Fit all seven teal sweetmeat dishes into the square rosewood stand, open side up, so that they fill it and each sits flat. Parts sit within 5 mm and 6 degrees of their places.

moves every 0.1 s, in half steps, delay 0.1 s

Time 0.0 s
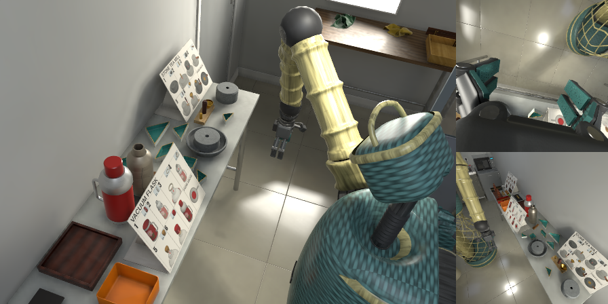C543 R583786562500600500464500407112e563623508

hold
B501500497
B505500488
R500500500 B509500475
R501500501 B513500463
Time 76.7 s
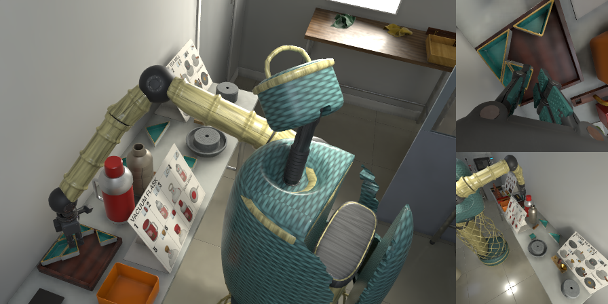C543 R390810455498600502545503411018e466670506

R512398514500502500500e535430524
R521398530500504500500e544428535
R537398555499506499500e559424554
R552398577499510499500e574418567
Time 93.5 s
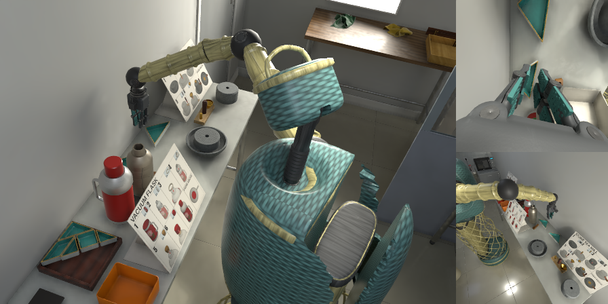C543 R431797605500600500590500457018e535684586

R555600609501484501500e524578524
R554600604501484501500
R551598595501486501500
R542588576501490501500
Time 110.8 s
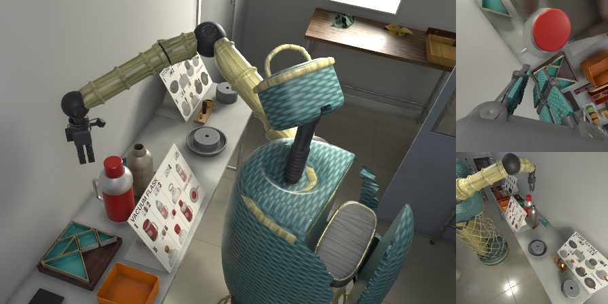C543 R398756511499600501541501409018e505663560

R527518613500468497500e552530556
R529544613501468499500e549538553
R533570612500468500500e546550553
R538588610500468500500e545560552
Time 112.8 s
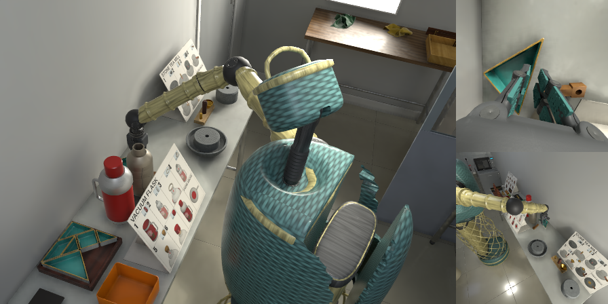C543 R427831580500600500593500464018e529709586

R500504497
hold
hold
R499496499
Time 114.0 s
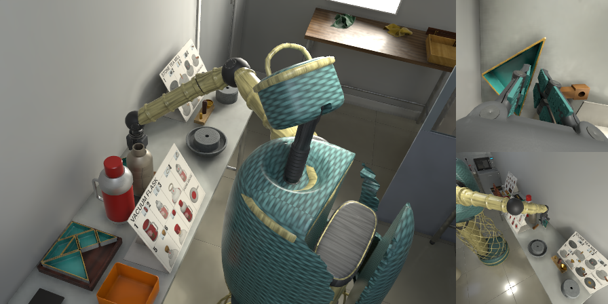C543 R427835580500600500593500464018e528712585

R500518497
hold
R501502499
R500500500500500500482
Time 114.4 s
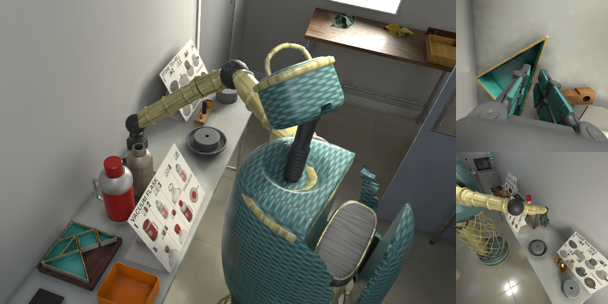C543 R427838579500600500593500464018e527713585

hold
hold
hold
hold
hold
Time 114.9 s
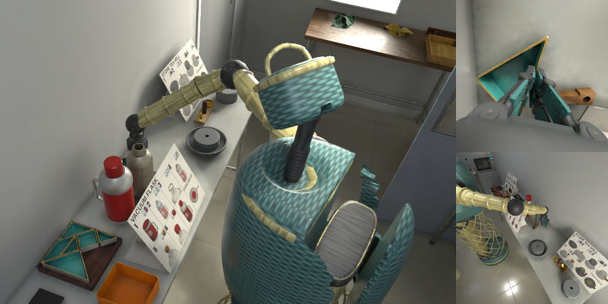C543 R427838580499600500593500464003e527713585

R501492499
R500480500e507494504
R500452500e513478506
R500426497e519462509
R499404499e522448509
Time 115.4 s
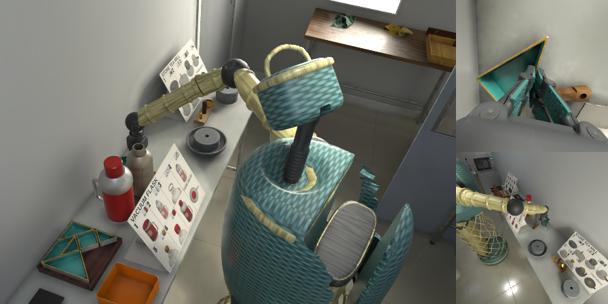C543 R427831580500600500593500464003e530708586

R501398499e524446509
R500394500e526444507
R500396500e523446505
R499396499e521452503
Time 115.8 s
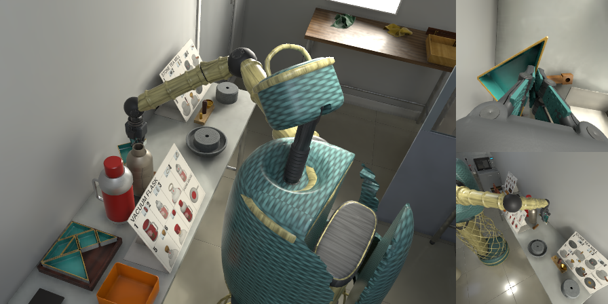C543 R427810580500600500593501464003e535696588

R498396496e523452502
R495396485e511450497
R486396468e502450491
R476396443e489450485
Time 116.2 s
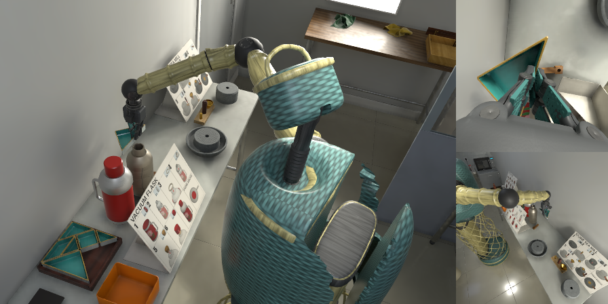C543 R426788578500600500593500464003e538686587

R471396416e479444478
R468396392e469442472
R467400378500498500500e463442466
R474414374e462448465
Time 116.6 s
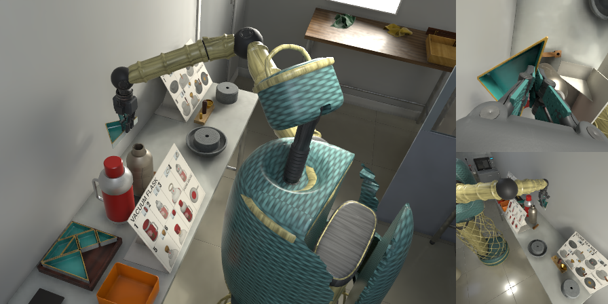C543 R420766559500600500593500464003e532674581

R478430372e460452464
R486460373e457468467
R489482376499498501500e455478467
R496494374e456480465
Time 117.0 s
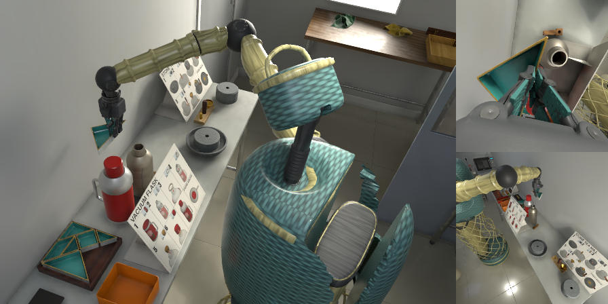C543 R416754532500600501593501465003e523666574

R501496377e456478462
R506496375e454480461
R506496375499498501500e451482458
R507498374e448482453
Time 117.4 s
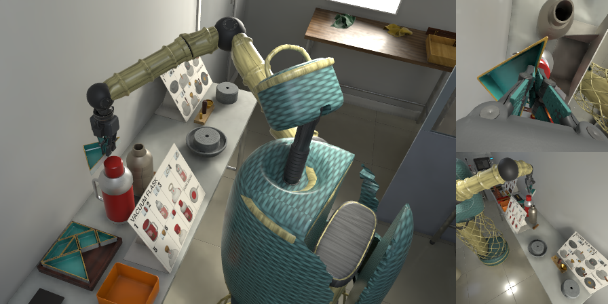C543 R416753505499600501594501465003e513661565

R506504375e447484449
R506520375500498500500e439494445
R508542375e434506442
R510568379e428520440
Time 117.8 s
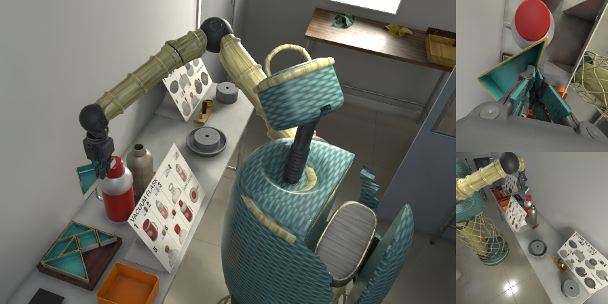C543 R417756478499600501594501467003e499659553

R508588388499500501500e426532438
R506600411e432542447
R505604435500498503500e443550456
R503602464e456552471
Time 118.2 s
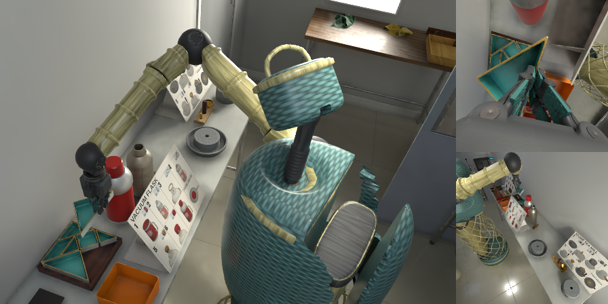C543 R418775456499600501594501467003e484667541

R501602484e467554483
R499598499497498503500e476556494
R499600501e476560491
R497600503e477560490
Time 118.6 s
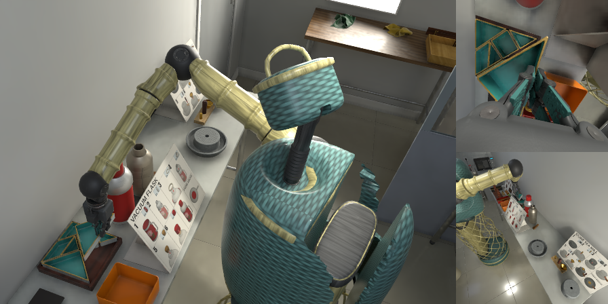C543 R418798453498600501595502468003e478680537

R499598501e477562487
R497588503e480556487
R499574504e485550492
R500548503
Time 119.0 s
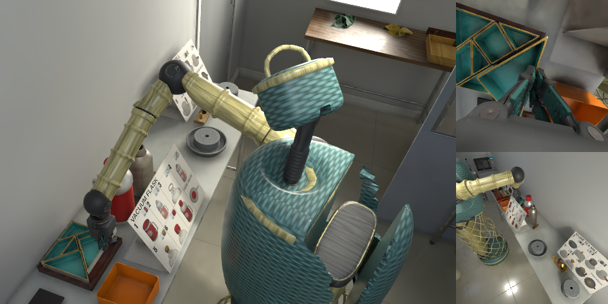C543 R418818453498600501595502468003e473692535

R501526501
R500506500
hold
hold
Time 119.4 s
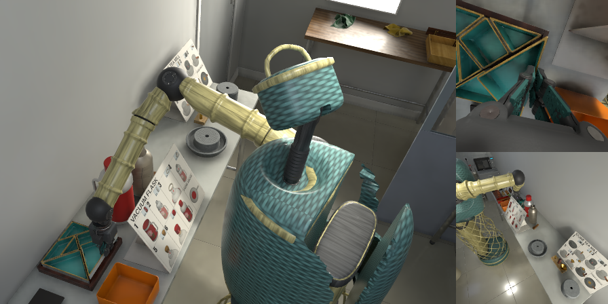C543 R418823453497600501595503468003e472694534

hold
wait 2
R501500501
hold
hold
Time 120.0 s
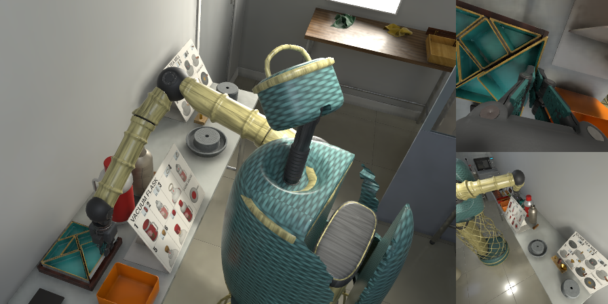C543 R418823453497600501595503468003e473694534

R501498499
hold
hold
R500502500
R500506500
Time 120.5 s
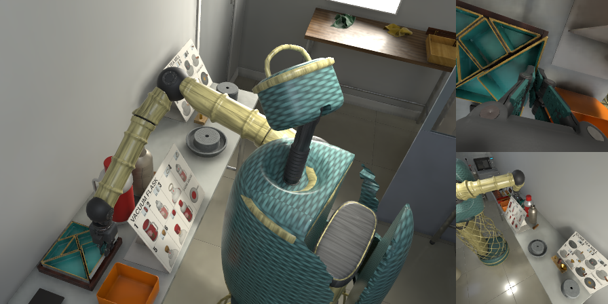C543 R418824453497600501595503468003e472695534

R500508500501500501500
R499508499
R496508499
R494508500
